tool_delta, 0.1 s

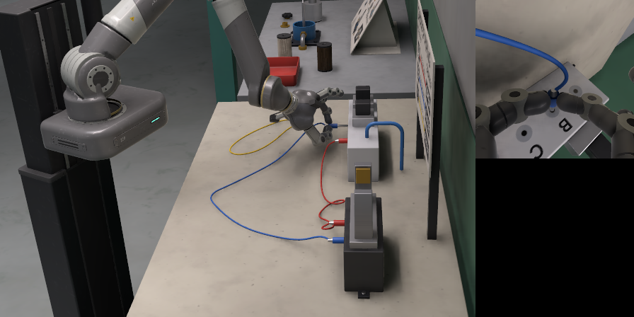R 191 904 1978, 64 61 46, 10 -67 73, 6, tips 0 -17 158, 30 93 176, 0 12 161, -30 93 176. Base. Camera 962, -4 45 89, 100 8 0

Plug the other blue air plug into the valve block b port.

R492500504500500500494t500510494i500500500m500485491r500500500 B500500500
